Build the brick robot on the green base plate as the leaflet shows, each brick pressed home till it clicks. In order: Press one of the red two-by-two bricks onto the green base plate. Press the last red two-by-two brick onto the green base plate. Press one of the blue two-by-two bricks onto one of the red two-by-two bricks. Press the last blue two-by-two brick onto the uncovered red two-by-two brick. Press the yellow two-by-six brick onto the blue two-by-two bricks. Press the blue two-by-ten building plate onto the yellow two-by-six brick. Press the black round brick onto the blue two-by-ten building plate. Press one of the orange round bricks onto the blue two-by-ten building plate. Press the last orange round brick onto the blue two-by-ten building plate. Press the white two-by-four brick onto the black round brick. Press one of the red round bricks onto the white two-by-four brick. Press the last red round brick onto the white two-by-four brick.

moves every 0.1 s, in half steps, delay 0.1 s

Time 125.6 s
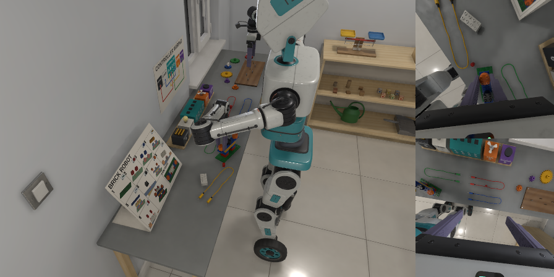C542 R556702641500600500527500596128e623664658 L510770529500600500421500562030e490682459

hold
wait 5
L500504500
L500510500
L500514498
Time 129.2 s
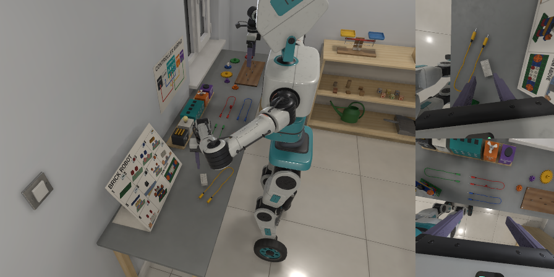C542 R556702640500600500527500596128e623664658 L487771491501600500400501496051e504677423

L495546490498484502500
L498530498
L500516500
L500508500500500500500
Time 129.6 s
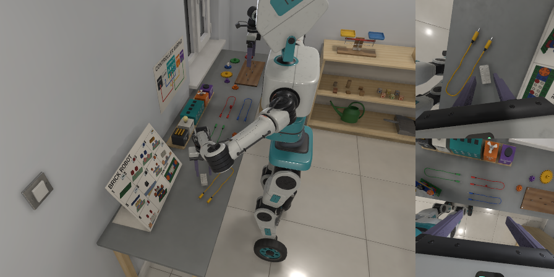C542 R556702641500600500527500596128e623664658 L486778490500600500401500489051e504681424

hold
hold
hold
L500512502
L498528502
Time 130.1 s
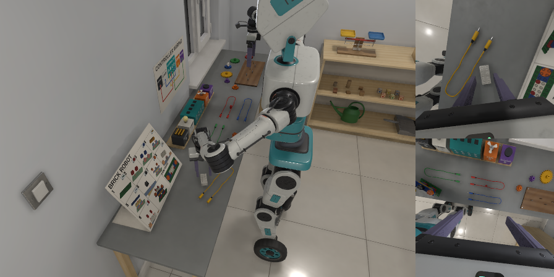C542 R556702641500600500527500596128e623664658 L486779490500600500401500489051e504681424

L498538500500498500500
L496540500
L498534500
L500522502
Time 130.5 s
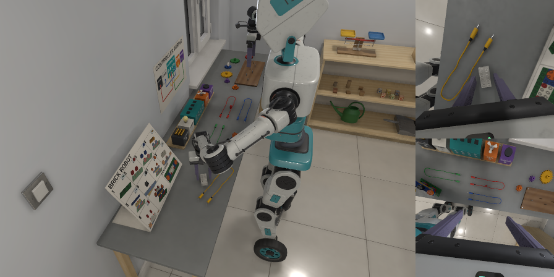C542 R556702641500600500527500596128e623664658 L486787490500600499401500488051e503685426

L500510500
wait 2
L500500500500500500460
L500500500500500500460
L500500500500500500460
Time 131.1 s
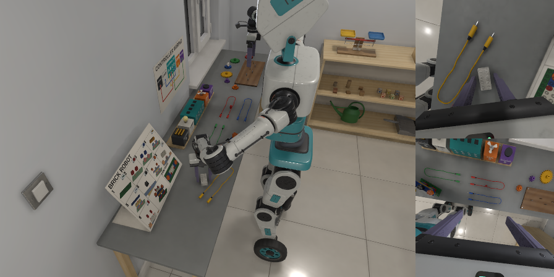C542 R556702641500600500527500596128e623664658 L486789490500600500401500488051e503686427

hold
L500500500500500500469
hold
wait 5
L500480500
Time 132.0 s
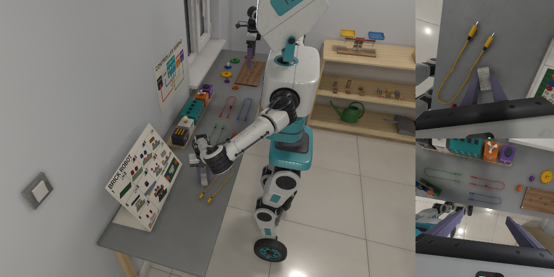C542 R556702641500600500527500596128e623664658 L486789490500600500401500488031e503686427

L500456500502502500500e501474488
L498428502502510500500e500458484
L501414510500520500500e499458488
L500422536498526498500
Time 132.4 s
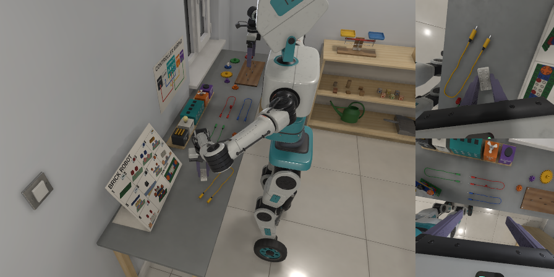C542 R556702641500600500527500596128e623664658 L486775491499600501400499496031e503678424

L499442566498528498500
L497464589500528498500
L496480599500526500500
L498486601500526502500
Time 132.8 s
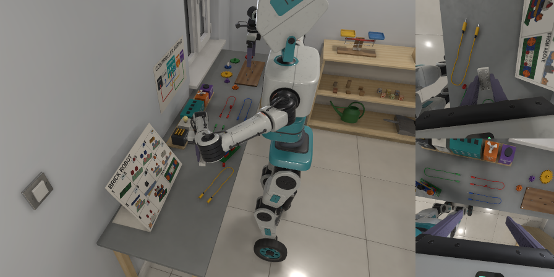C542 R556702641500600500527500596128e623664658 L485766509501600500401501517031e495677437

L506488600502526502500
L526486594502526500500e475498587
L547484584500526500500
L569484565500528502500
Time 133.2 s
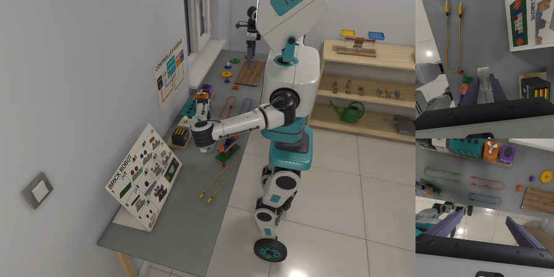C542 R556702641500600500527500596128e623664658 L491763529500600499407500536031e489677456

L585486547502528500500
L595486538502526498500
L594490532500526498500
L581500528500524500500
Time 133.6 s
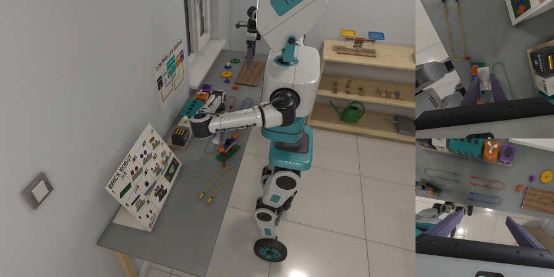C542 R556702640500600500527500596128e623664658 L511760538500600500416500554031e489678468

L565512521500520500500
L537520512500512498500e503510528
L513522505e501504512
L500516500e502508500
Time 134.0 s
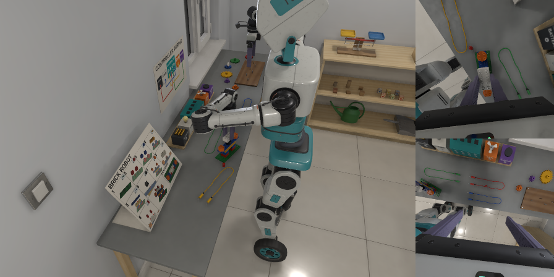C542 R556702641500600500527500596128e623664658 L520763541500600500422500562031e489680474

Le502506500
hold
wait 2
L500500500
hold
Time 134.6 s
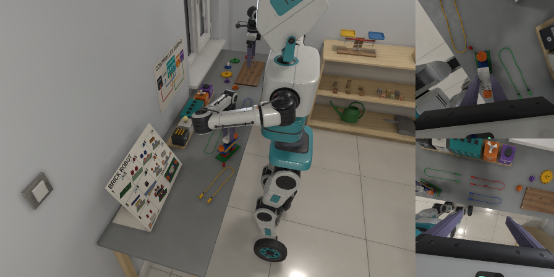C542 R556702641500600500527500596128e623664658 L519764541500600500422500562031e489681474

hold
L500506500
L500510500
L500508500
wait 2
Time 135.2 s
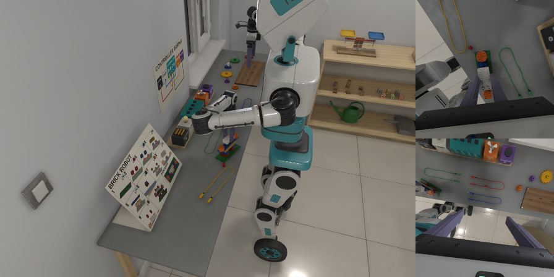C542 R556702641500600500527500596128e623664658 L519766541500600500422500562031e489682474

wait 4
L500504500
L500510500
L500514500
L500516500
L500514500
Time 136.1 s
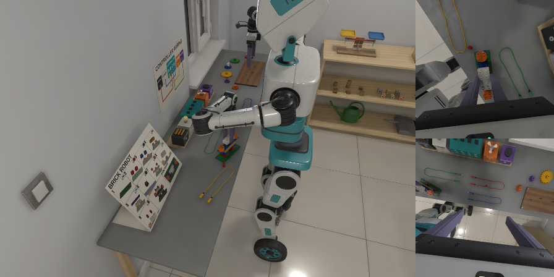C542 R556702640500600500527500596128e623664658 L519767541500600500422500562031e490682474

L500516500
L500518500
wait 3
L500504500
L500508500500500500515
hold
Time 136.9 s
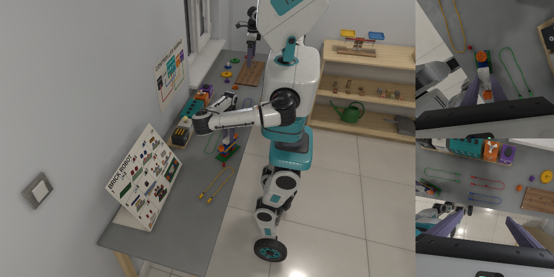C542 R556702641500600500527500596128e623664658 L519767541500600500422500562031e490682474

hold
hold
hold
hold
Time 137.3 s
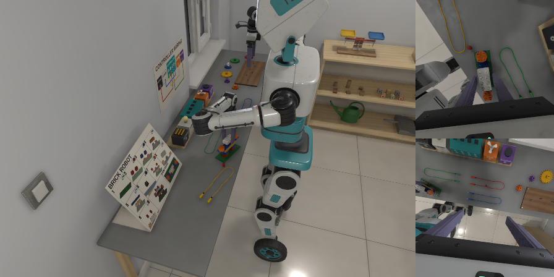C542 R556702641500600500527500596128e623664658 L519768541500600500422500562046e490683474

L500496500
L500480500
L500460496500498500500
L496442482500492500500
L490436463500484500490
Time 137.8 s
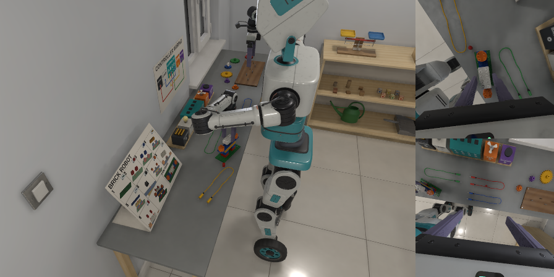C542 R556702641500600500527500596128e623664658 L519762540500600500421500561046e489679472

L481454436500478500500
L477482414500476500500
L476508408498478500500
L477528416498478498500
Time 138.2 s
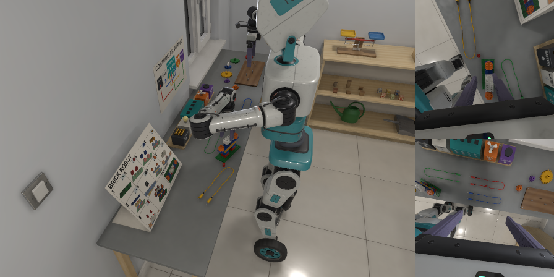C542 R556702641500600500527500596128e623664658 L515754525500600501412499548036e490675453

L486558443498478498500e518520442
L493582473498478500500
L497588492498480500500
L498578500500484500500
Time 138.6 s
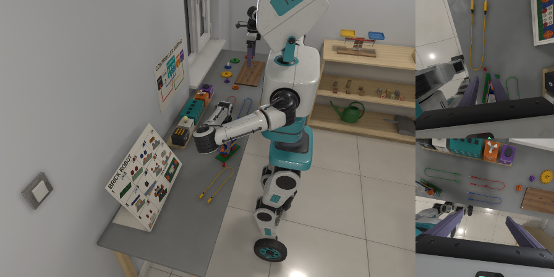C542 R556702641500600500527500596128e623664658 L512767515500600500405501533036e493682445

L500554500500490502500
L502530500
L500514500
L500508500
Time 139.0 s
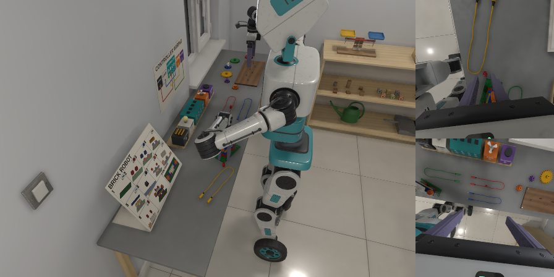C542 R556702641500600500527500596128e623664658 L512778515500600500404500527036e494687446

L500504500
hold
hold
L500512500
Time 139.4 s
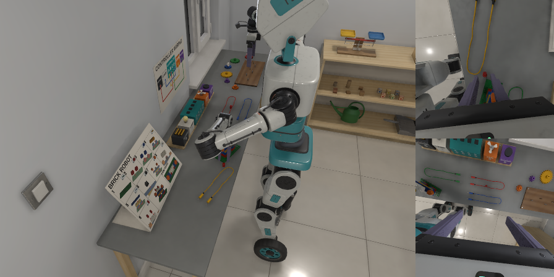C542 R556702641500600500527500596128e623664658 L512779515500600500404500527036e494688446

L500528500
L500538500
L500540500
L500532500
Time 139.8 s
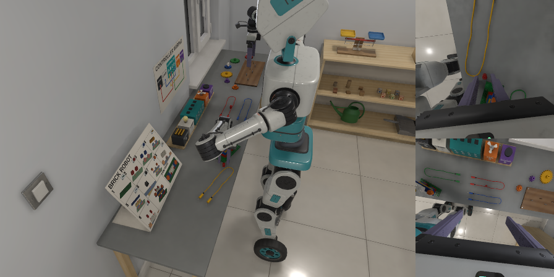C542 R556702641500600500527500596128e623664658 L512786515500600500404500527036e495692447

L500520500
L500510500
hold
hold
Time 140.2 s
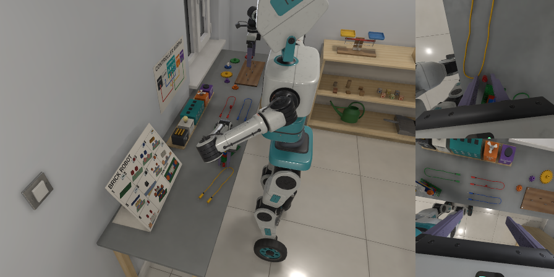C542 R556702641500600500527500596128e623664658 L512789515500600500404500527036e496693448

L500500500502500500464
hold
hold
hold
hold
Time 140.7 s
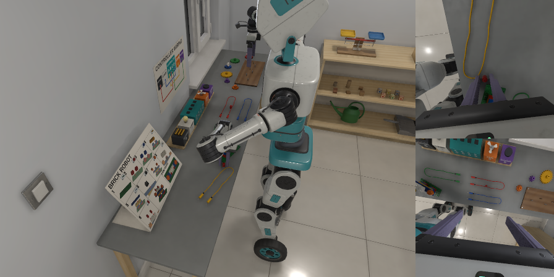C542 R556702641500600500527500596128e623664658 L512789515500600501404500527015e496693447

hold
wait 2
L498478500
L498452500e490468501
L498424500498500498500e487456493
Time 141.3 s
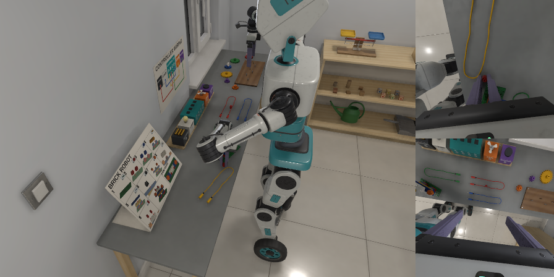C542 R556702641500600500527500596128e623664658 L512785515500600501404500527014e495690447

L500404500498500498500e489452491
L500394500e489442489
L502392502
L506398515
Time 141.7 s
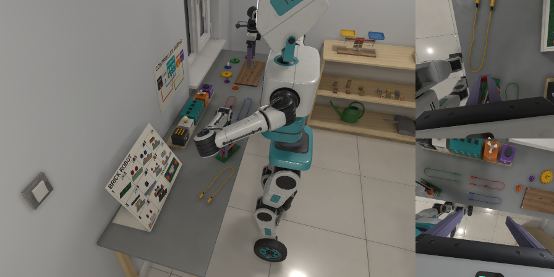C542 R556702641500600500527500596128e623664658 L512764515500600500404500527014e493678444

L510410535
L515444565
L519482586
L518526579
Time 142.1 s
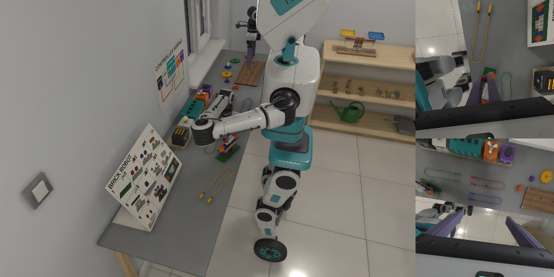C542 R556702640500600500527500596128e623664658 L515749525500600500404500527014e489673458

L512554555
L507552525
L503536506
L500520500
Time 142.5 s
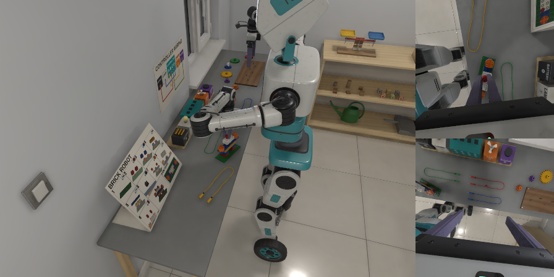C542 R556702641500600500527500596128e623664658 L517758535500600499404501527014e489680467

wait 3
L500500500
hold
hold
L502506500
L502510500
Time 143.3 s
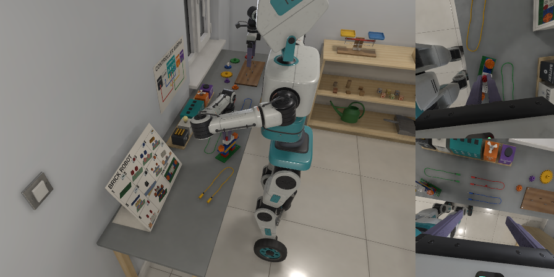C542 R556702641500600500527500596128e623664658 L517760535500600500404500527014e489680466

hold
hold
L500500500
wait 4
L500502500
L500504500
L500508500
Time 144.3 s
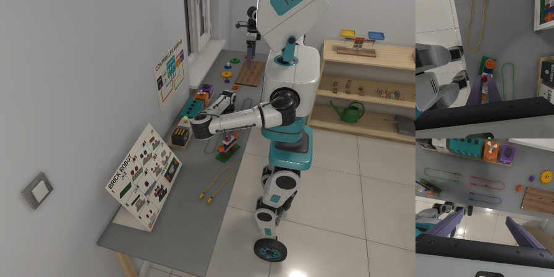C542 R556702641500600500527500596128e623664658 L517761535500600500404500527014e489681466

hold
L500506500
hold
L500506500
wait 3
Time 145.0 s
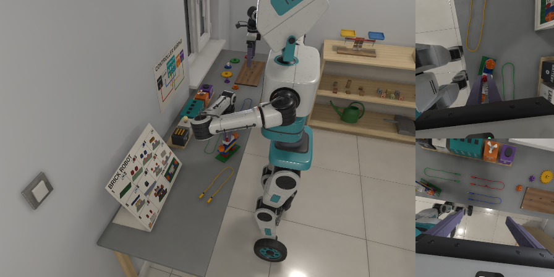C542 R556702640500600500527500596128e623664658 L517762535500600500404500527014e489681466

L500508500
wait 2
R500500500500500500460 L500506500
R500500500500500500460 L500504500500500500515
R498500500500500500460
R498500500500500500460
R500500500500500500460
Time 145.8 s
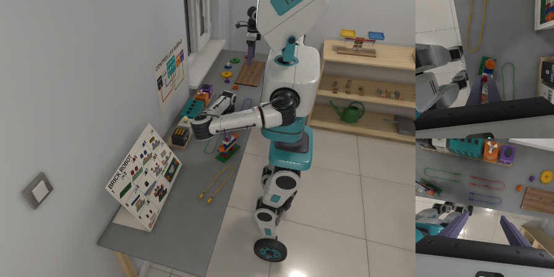C542 R556702640500600500527500596088e623664658 L517762535500600500404500527023e489681466

R500500500500500500460
R500500500500500500460
R498504500500500500475 L500496500
R492522503 L500480500
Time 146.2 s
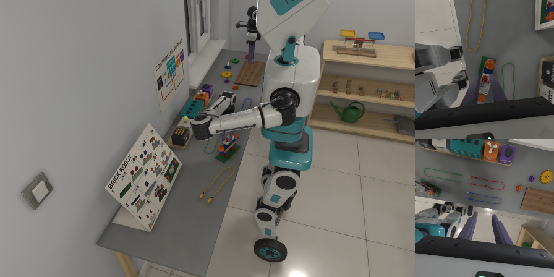C542 R556702641500600500527500596036e623664658 L517762535500600500404500527029e489682467

R484544504 L496460496
R475572507 L484440482
R469592507 L472430463
R465600508 L458434446
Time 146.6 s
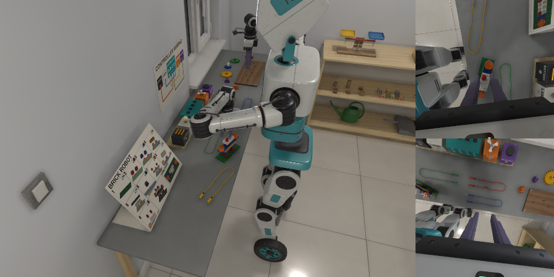C542 R551717642500600500527500596036e622664659 L514750531500600500404500527029e489675460

R463602508 L447442437
R461604508 L443448434
R461606508 L445450431
R461606508 L447450431
